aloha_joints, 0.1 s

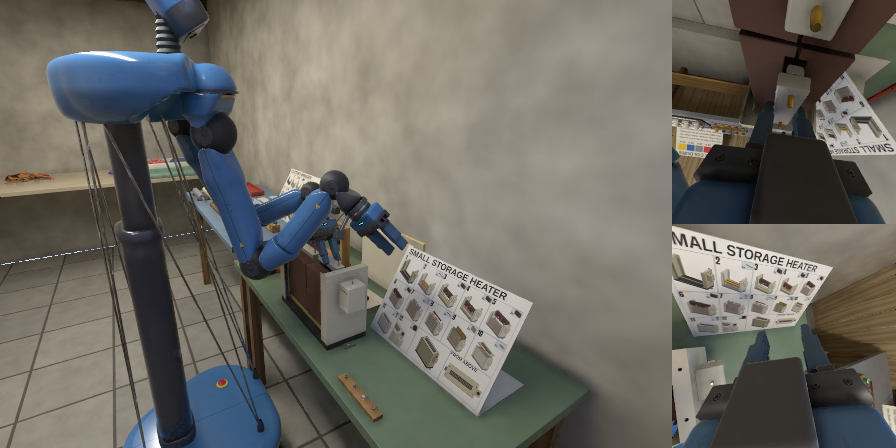R joints 40 8 135 0 -97 -52, 440 -519 358, 55 -46 -70, 2 -82 57, 47. L joints -52 25 92 20 -88 147, 377 -299 250, 0 -57 -82, 100 0 0, 29. Torso joints 694. Base. Camera -130 -1168 708, 49 81 -32, 86 -51 0
[-0.916, 0.439, 1.601, 0.356, -1.536, 2.566, 0.31, 0.698, 0.147, 2.349, -0.003, -1.696, -0.908, 0.50, 0.694, 0.000, 0.000, 0.000]

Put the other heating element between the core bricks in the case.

[-0.916, 0.427, 1.588, 0.356, -1.513, 2.559, 0.01, 0.698, 0.146, 2.350, -0.003, -1.695, -0.908, 0.50, 0.694, 0.000, 0.000, 0.000]
